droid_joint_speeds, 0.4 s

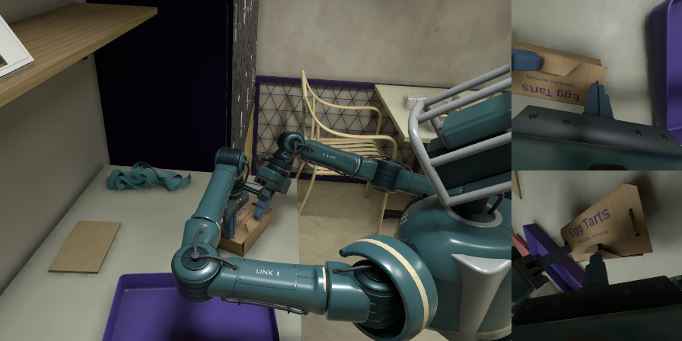R joints 78 0 -61 67 -91 84 50, 486 144 80, -12 56 -82, 19 -79 -58, 0. L joints 88 50 -75 99 -89 103 -106, 472 247 68, 1 -1 -100, -43 90 -1, 1. Torso joints 251. Base. Camera -233 721 735, 69 -53 -49, -59 -80 4

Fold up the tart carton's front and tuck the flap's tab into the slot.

[-0.01, 0.01, 0.00, 0.02, 0.00, 0.00, 0.04, 1.00, 0.00, 0.00, 0.00, 0.00, 0.00, 0.00, 0.00, 1.00, 0.000, 0.000, 0.000, 0.000]
